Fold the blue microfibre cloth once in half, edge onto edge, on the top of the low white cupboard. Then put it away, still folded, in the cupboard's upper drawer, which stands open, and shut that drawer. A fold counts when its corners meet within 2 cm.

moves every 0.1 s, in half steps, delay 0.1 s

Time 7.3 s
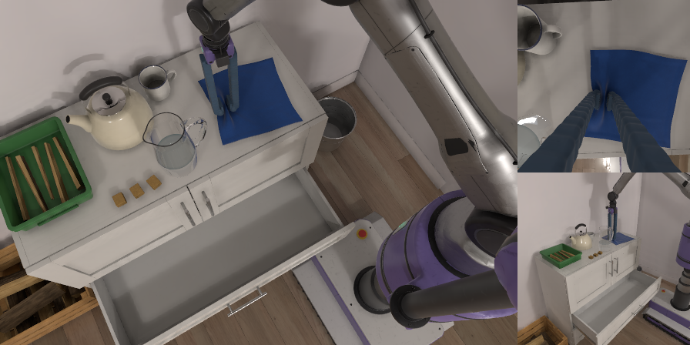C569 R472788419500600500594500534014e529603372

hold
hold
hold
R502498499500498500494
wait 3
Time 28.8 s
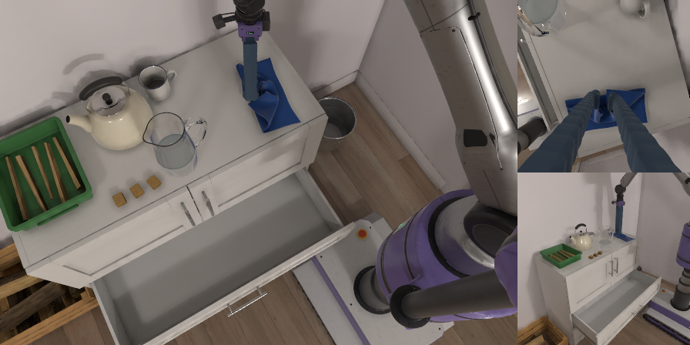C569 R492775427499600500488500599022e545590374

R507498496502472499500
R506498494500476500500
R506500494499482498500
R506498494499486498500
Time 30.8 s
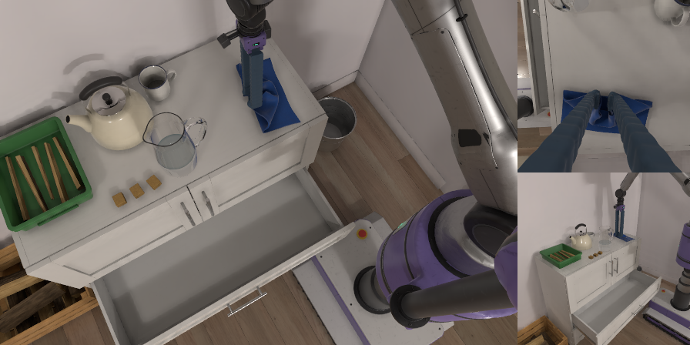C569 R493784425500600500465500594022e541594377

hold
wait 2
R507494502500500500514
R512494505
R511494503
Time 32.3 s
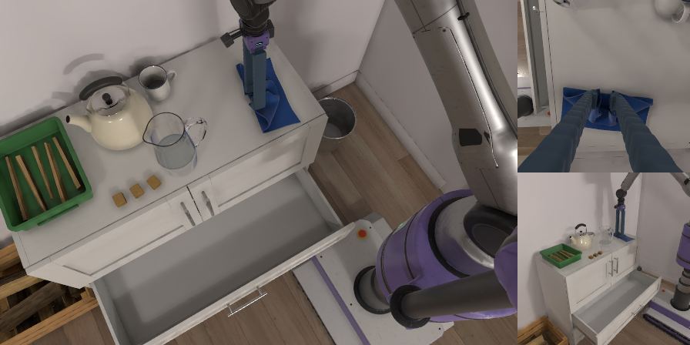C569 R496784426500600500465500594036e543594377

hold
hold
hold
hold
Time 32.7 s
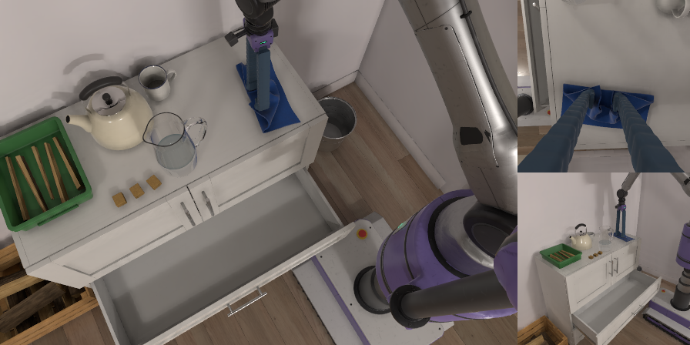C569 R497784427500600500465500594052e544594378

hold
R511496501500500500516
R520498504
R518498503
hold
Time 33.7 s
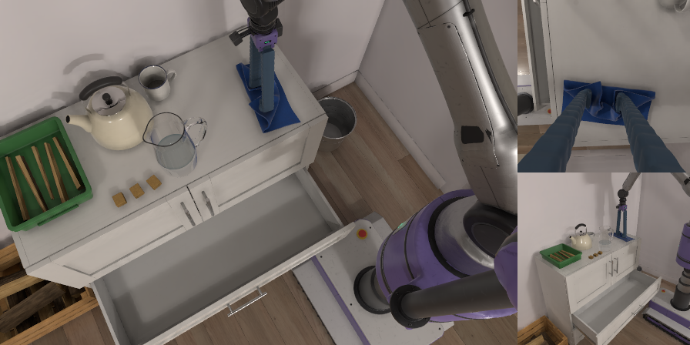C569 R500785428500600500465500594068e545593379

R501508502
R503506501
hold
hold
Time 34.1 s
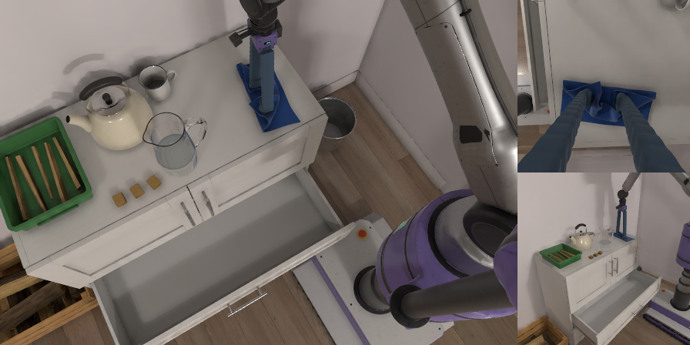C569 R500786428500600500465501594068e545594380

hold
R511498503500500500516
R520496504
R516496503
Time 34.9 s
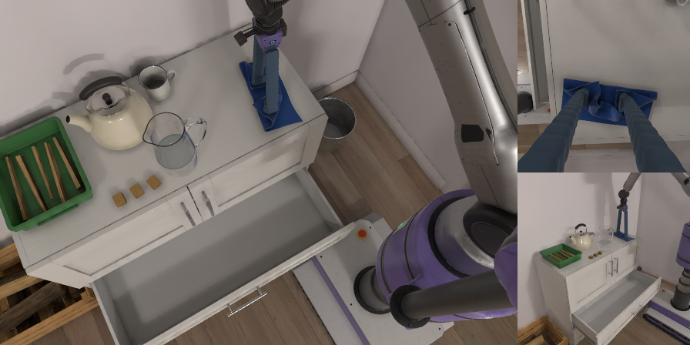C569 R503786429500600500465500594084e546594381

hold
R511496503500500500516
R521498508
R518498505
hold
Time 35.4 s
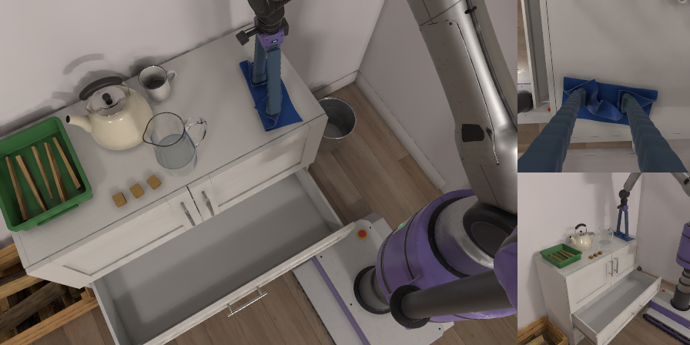C569 R506786430500600500465500594099e548593382

R501496497
hold
hold
hold
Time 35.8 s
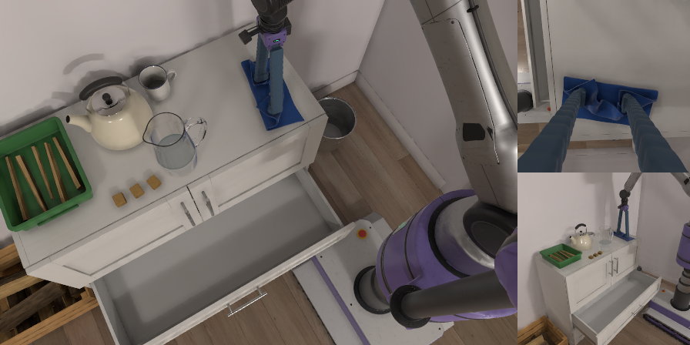C569 R506786430500600500465500594099e548593382

R501486497
R499474498
R496464495
R494460494
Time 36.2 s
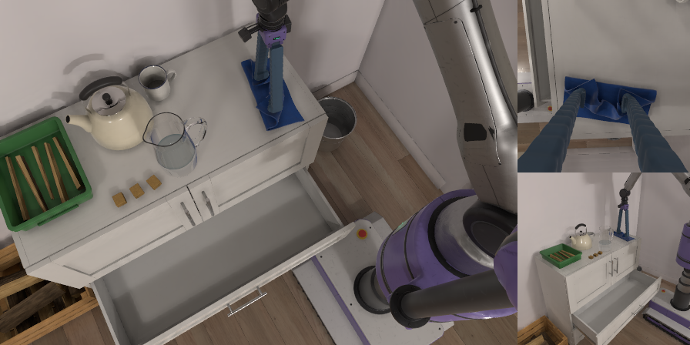C569 R506783430500600500465500594100e549592381

R490460495
R486462494
R484470495
R484478495
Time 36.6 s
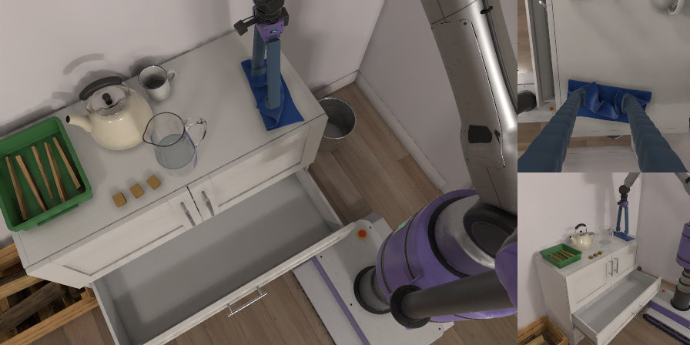C569 R503775429500600500465500594100e550587376

R489486497
hold
hold
hold
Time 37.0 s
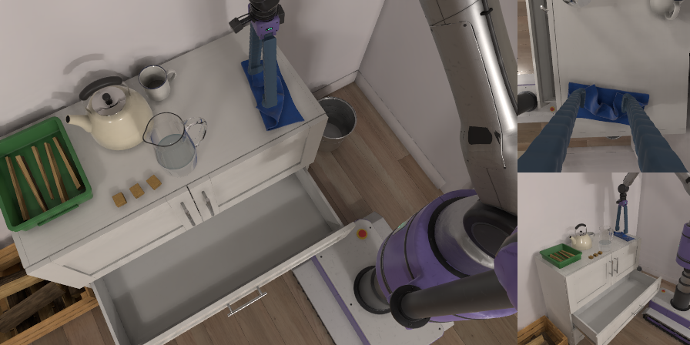C569 R501774429500600500465500594100e549587375

R494494495501500502460
R486492496501500502460
R481490493500500500460
R477490495500500500460
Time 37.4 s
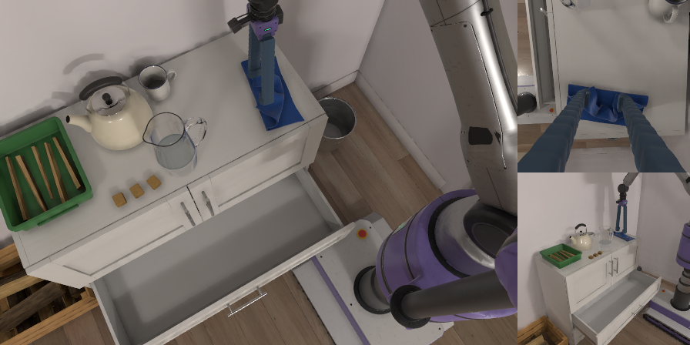C569 R498773428500600500465500594057e548587375

R478490496500500500460
R484490497500500500460
hold
R497494499
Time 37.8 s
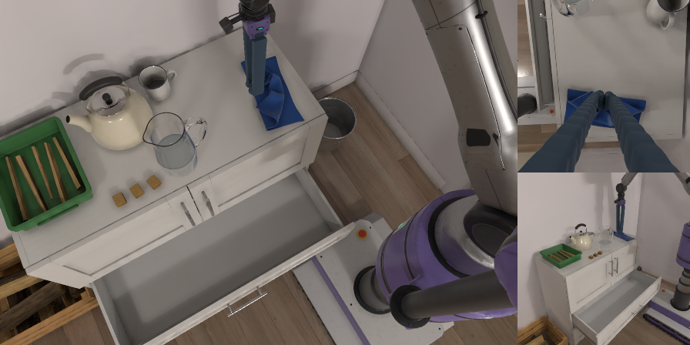C569 R495772427500600500465500594000e547588374

hold
hold
R501502497
R501508497
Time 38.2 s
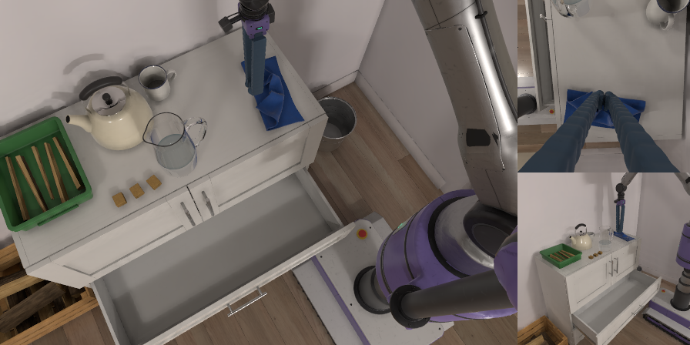C569 R495772428500600500465500594000e547588374

R500514500
R500520500
R500522500
R501522502
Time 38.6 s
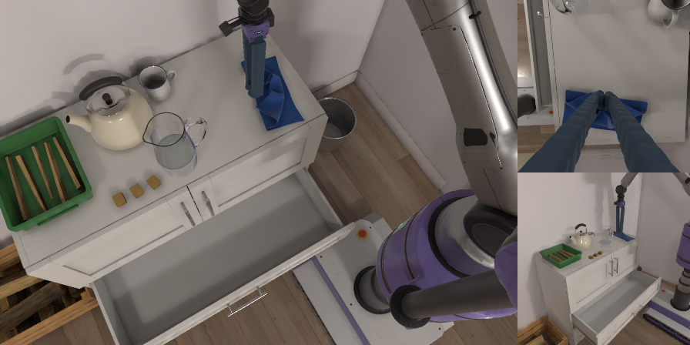C569 R495777428500600499465501594000e545590375

R503520501
R504520501
R509518503
R516516505
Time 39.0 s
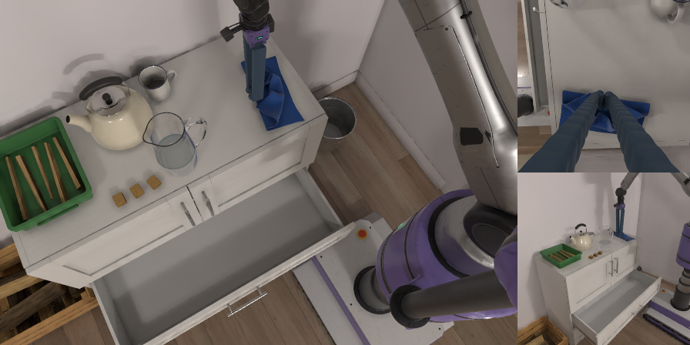C569 R495783428500600499465501594000e544594378

R523510507
R527506506
R530502507
R530498507
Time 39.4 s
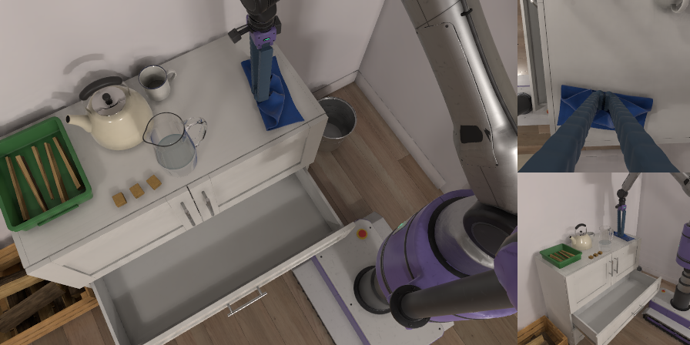C569 R501785430500600500465500594000e546594381

R525496507
R523494505
R516496505
R512496505
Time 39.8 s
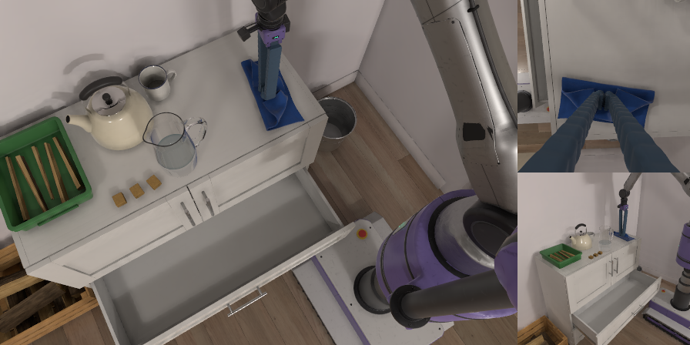C569 R505785432500600500465500594000e548593382

R507496502
hold
hold
hold
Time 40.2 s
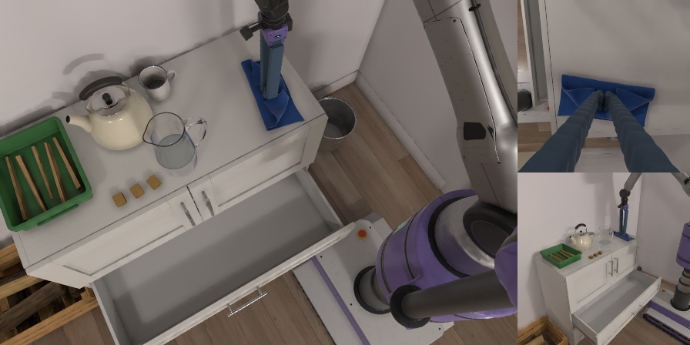C569 R506785432500600500465500594000e549593382

R505496503500500500518
R510496505
R509494503
hold
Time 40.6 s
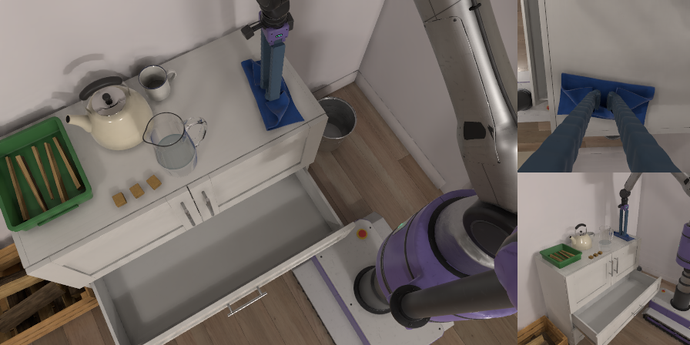C569 R508785433500600499465500594018e550593383

hold
hold
hold
hold
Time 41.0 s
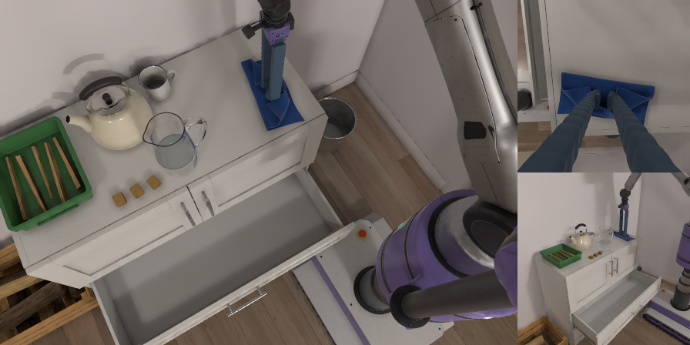C569 R508785433500600499465500594018e550593383

R506496500500500500518
R511498503
R511496503
hold
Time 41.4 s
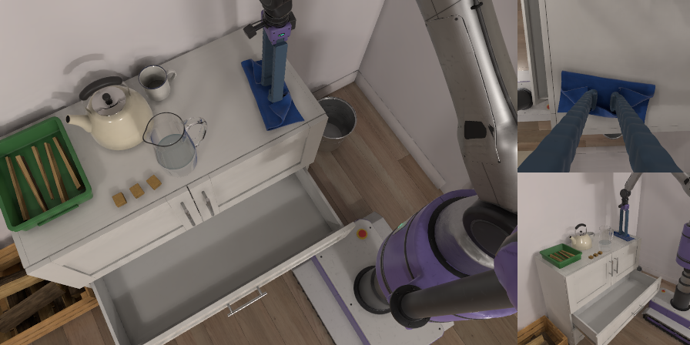C569 R509785434500600499465501594036e551593383

hold
hold
hold
hold
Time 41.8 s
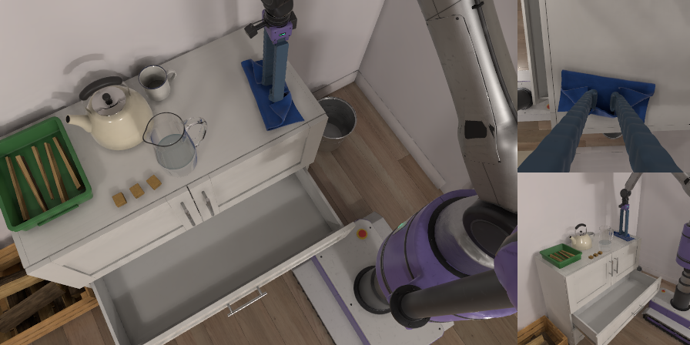C569 R509785434500600499465501594036e551593383

R507496502502500499518
R512498505
R511498503
hold
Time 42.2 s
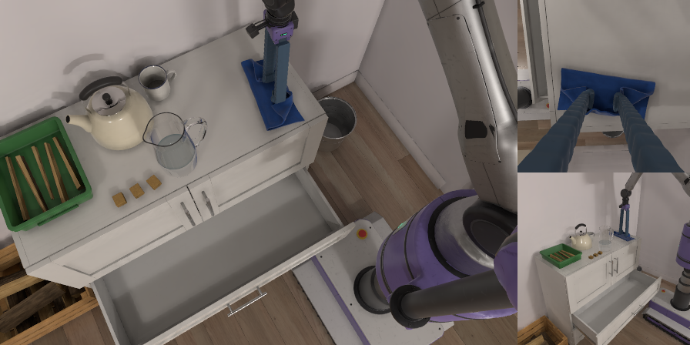C569 R511785435500600500465500594054e551592384

hold
hold
hold
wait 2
R506496500500500500518
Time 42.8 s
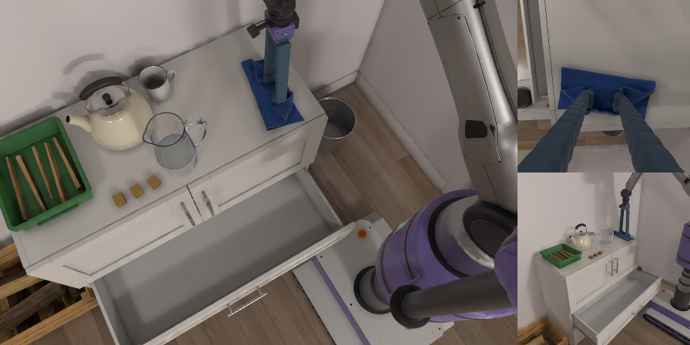C569 R511785435500600500465500594054e551592384

R511498503
hold
hold
R501496497
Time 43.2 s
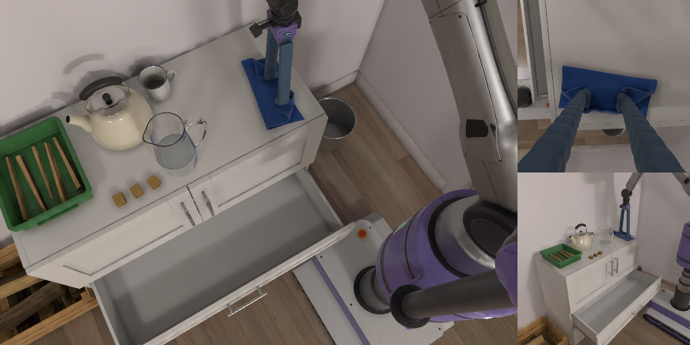C569 R512785435500600500465500594072e552592384

hold
hold
hold
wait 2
R507498502500500500518
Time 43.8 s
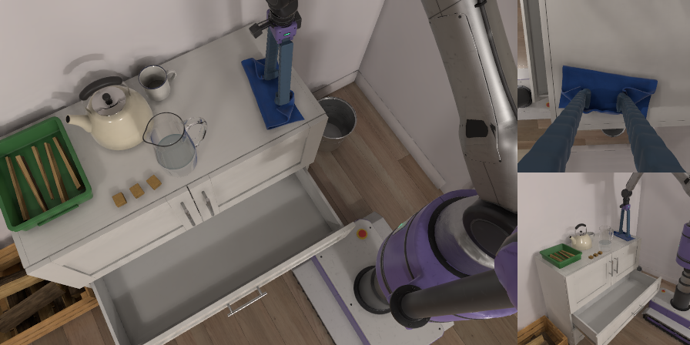C569 R513785435500600500465500594072e552592384

R511498503
R509498503
hold
hold
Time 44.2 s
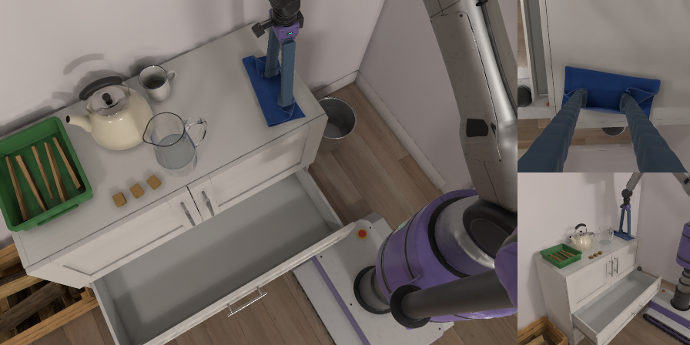C569 R514786436500600500465500594090e553592385

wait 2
R506496500500500500518
R509498501
R507498502
hold
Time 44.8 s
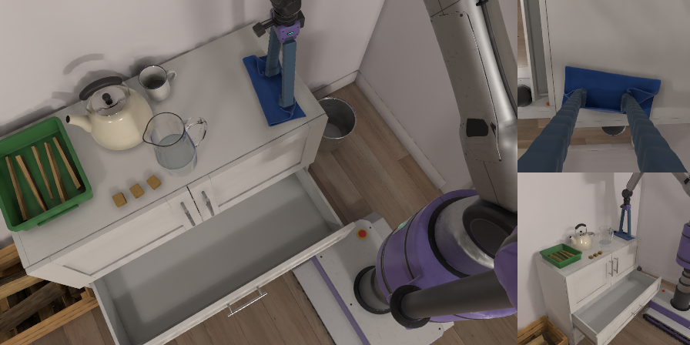C569 R515786436500600500465500594105e553592385

hold
hold
R501496497
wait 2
R501488497
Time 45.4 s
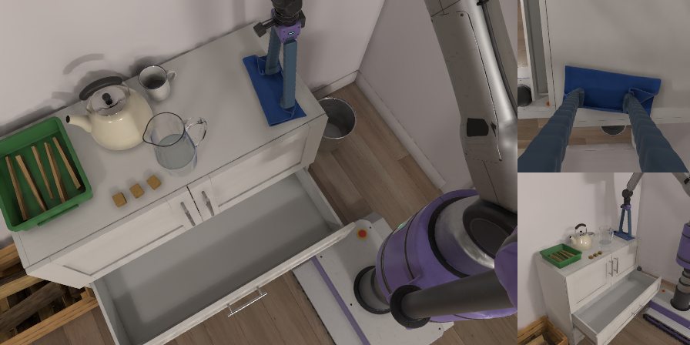C569 R515786436500600500465500594107e554592385

R501478497
R501468497
R501464497
R499460498
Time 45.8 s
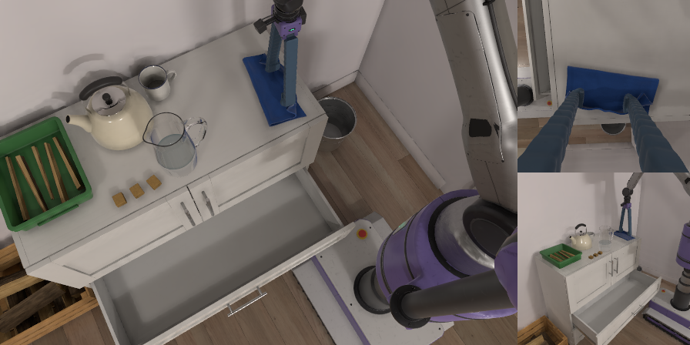C569 R515781436500600500465500594108e555589383

R497458497
R492456494
R485456492
R482460491
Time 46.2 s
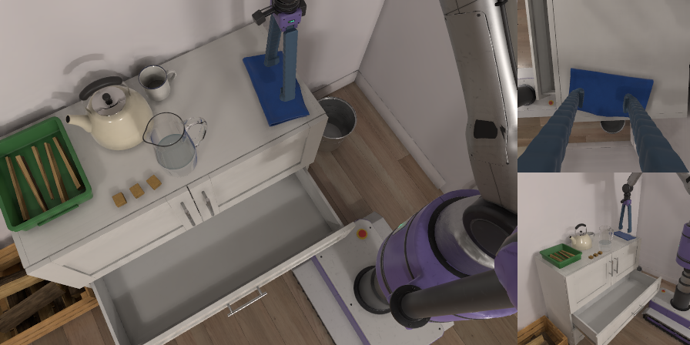C569 R513772435500600500465500594108e557584378

R480466490
R481472491
R486478494
R492488496
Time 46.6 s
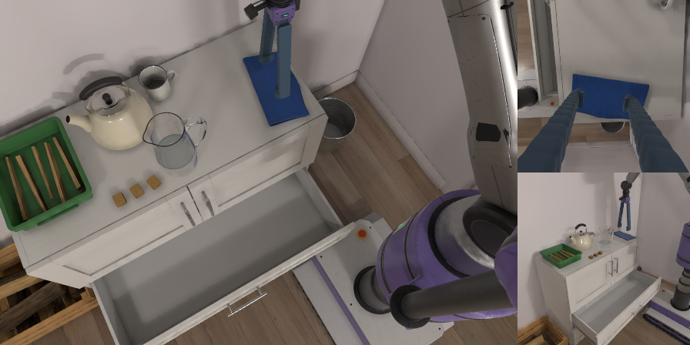C569 R509767434500600500465500594108e556582375

hold
hold
hold
R495498506
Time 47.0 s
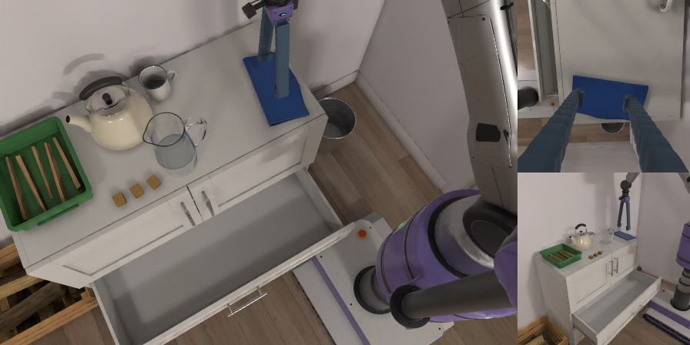C569 R509766433500600500465500594108e556582375

R490502514
R483510520
R479516526
R476520524
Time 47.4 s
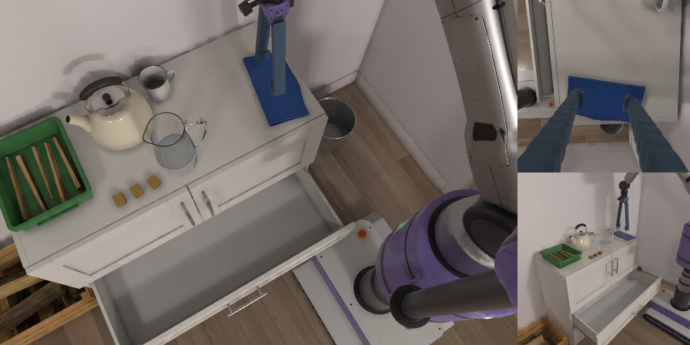C569 R505769438501600500465501594108e554587379

R476522524
R479526521
R483528518
R485532513
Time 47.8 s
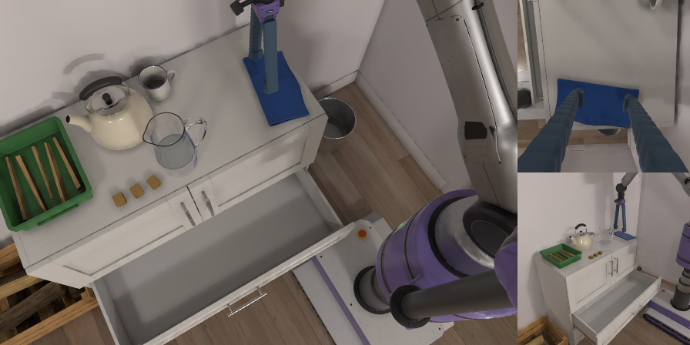C569 R501775442501600499465501594108e550592382

R488534508
R493534504
R497532503
R501526502
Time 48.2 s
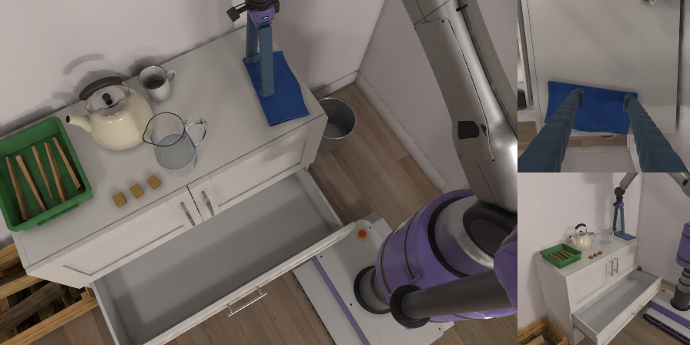C569 R499783444501600499465501594108e547598386

R502518499
R502506499
hold
hold
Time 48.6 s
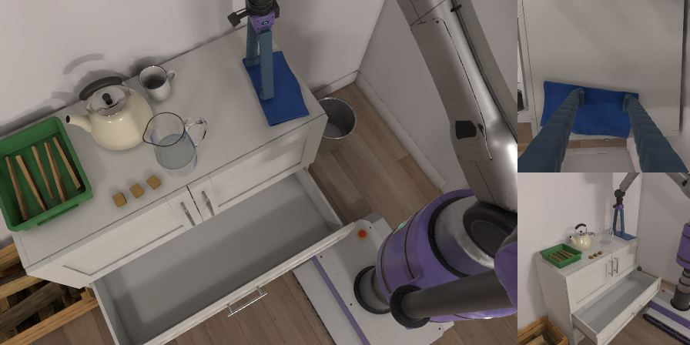C569 R499786445500600500465500594108e546601388

hold
R499496496
R496496495
R494496495
R492496496
R492498496
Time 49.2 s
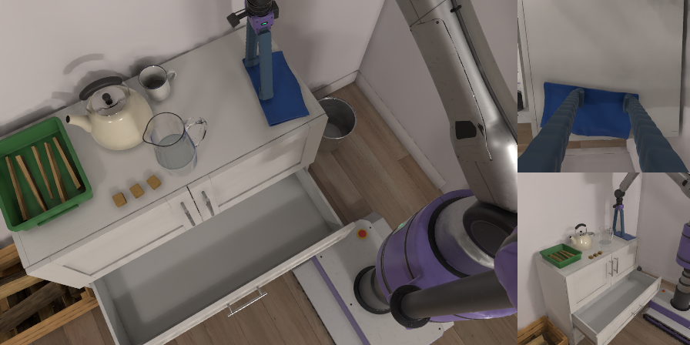C569 R498786444500600500465500594108e545601387

R491498497
R492498496
R494496495
hold
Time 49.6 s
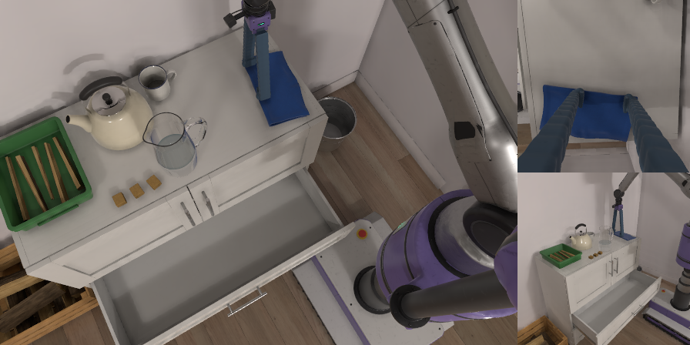C569 R496787444500600500465500594108e544602387

R499496498
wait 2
R501500497
R502502499
hold
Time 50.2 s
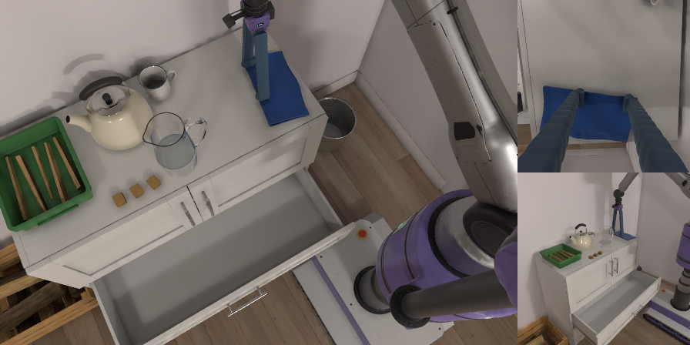C569 R496787443500600500465500594108e544602387

hold
R497498497
R494498494
R492498494
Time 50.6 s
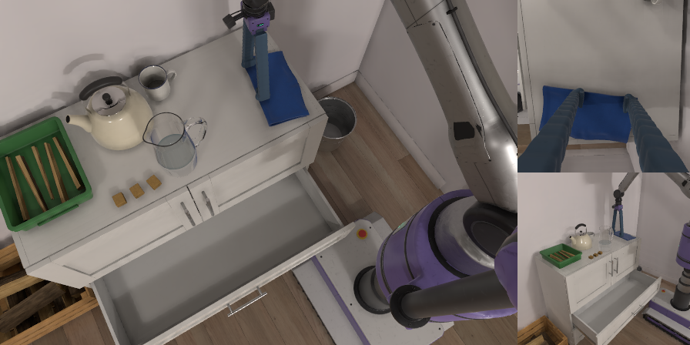C569 R495787443500600500465500594108e543602387

R492496496
R495496497
hold
R501496497
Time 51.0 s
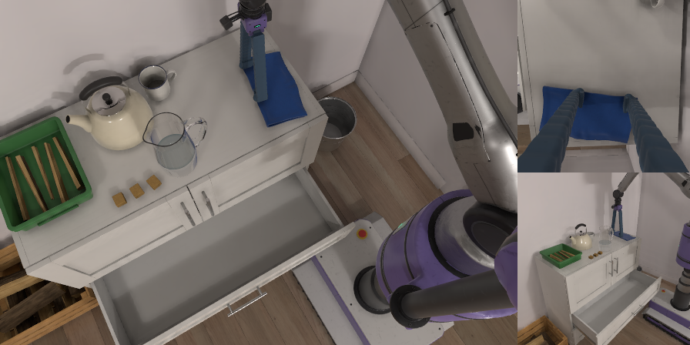C569 R494787443500600500465500594108e542603387

hold
hold
R497496497
R492496496
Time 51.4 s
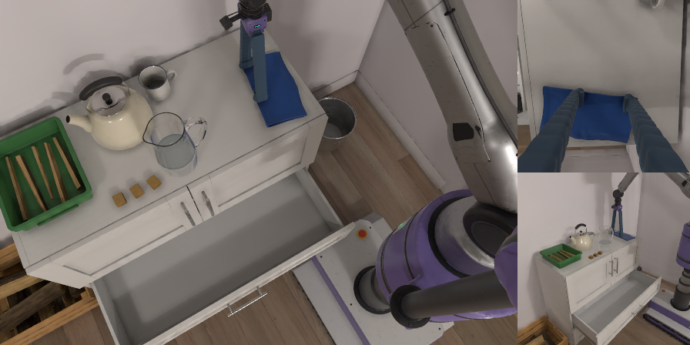C569 R494787443500600500465500594108e542602386

hold
R497496499
hold
hold
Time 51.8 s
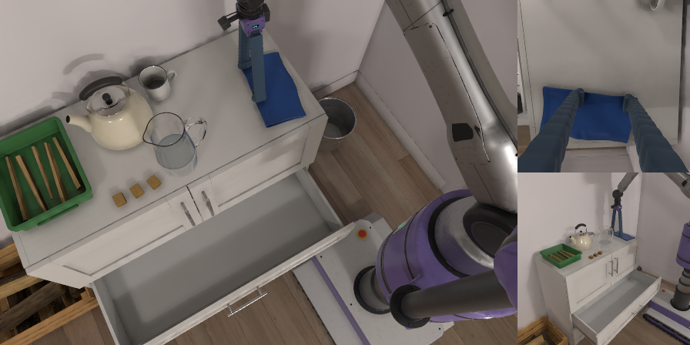C569 R493787442500600500465500594108e542603386

R497496497
R494496495
R494496495
hold
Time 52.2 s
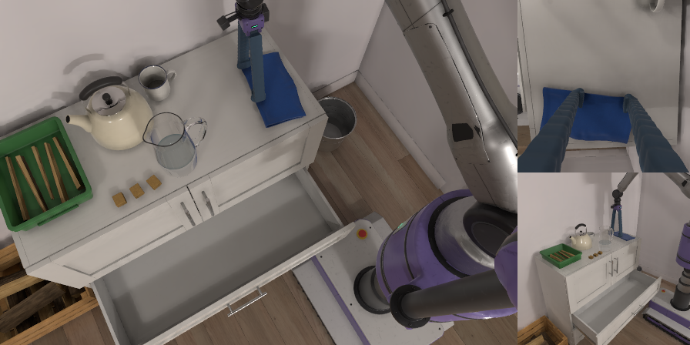C569 R492787442500600500465500594108e541603386

hold
R501486497
R502476499
R502480499
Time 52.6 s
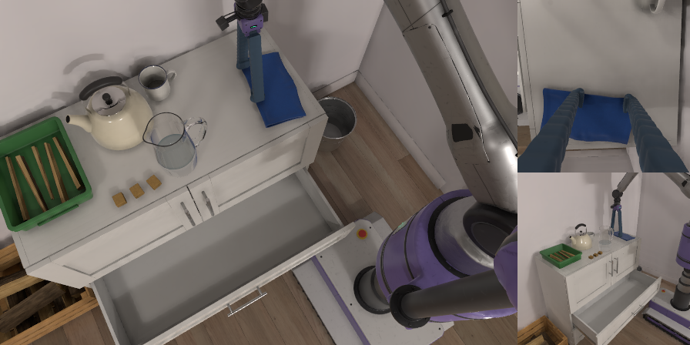C569 R491785442500600500465500594108e542601385

hold
hold
R501496497
R503494497500500500460
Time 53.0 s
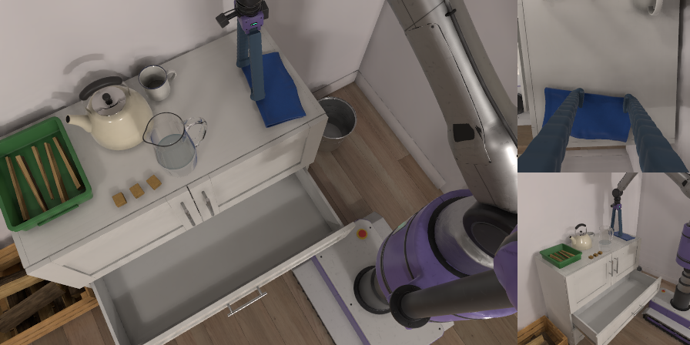C569 R492784442500600500465500594108e542601385

R506492500500500500460
R509490503500500500462
R518484505
R523480507
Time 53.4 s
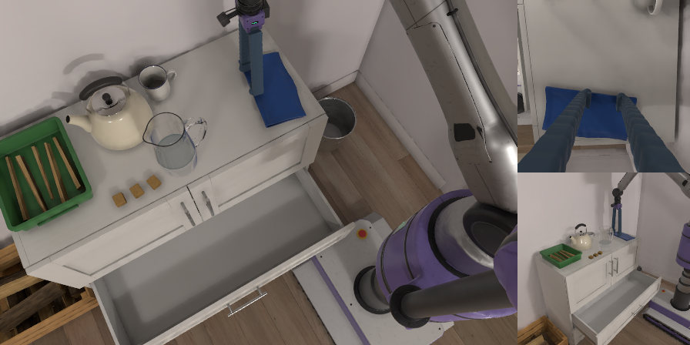C569 R493783442500600500465500594068e544600385

R531480513
R536482516
R539488517
R544490520500500500500
